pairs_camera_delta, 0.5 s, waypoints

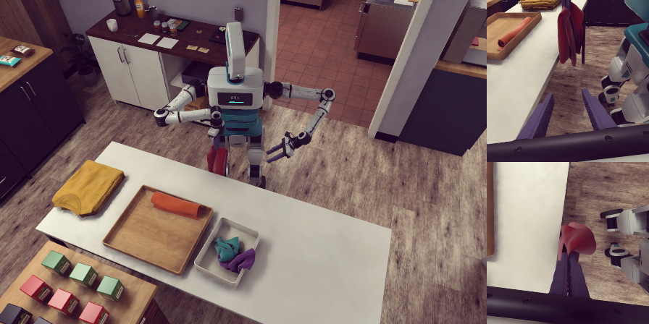R -163 -91 2059, -4 72 69, 37 -64 68, 3. L 158 -32 2082, -77 41 50, 0 -77 64, 57. Base. Camera 1721, -1 -64 -77

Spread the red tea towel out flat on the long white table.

R: position x=-3 y=+36 z=+35 rotation rx=-13.7 ry=-4.1 rz=+3.6 grip=-3 | L: position x=+0 y=+0 z=+0 | base forward=+0 left=+0 turn_left=+0.0
